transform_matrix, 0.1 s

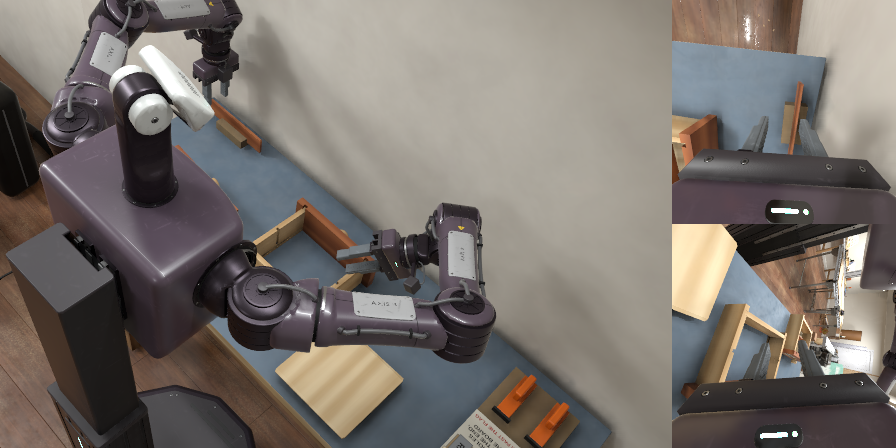R 400 -153 202, -53 69 -50, -30 39 87, 40. L 577 458 119, -1 0 -100, 100 -1 0, 44. Base. Camera -322 -585 1367, 52 35 -78, 68 -72 13
right matrix: -0.794 -0.304 -0.526 0.400 -0.608 0.394 0.690 -0.153 -0.003 0.867 -0.498 0.202; gripper: 0.040
left matrix: 0.008 1.000 -0.005 0.577 1.000 -0.008 -0.004 0.458 -0.004 -0.005 -1.000 0.119; gripper: 0.044
base: 0.000 0.000 0.000

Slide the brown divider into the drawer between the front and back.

right matrix: -0.794 -0.305 -0.526 0.399 -0.608 0.393 0.690 -0.153 -0.004 0.868 -0.497 0.202
left matrix: 0.007 1.000 -0.001 0.584 1.000 -0.007 0.002 0.470 0.002 -0.001 -1.000 0.113
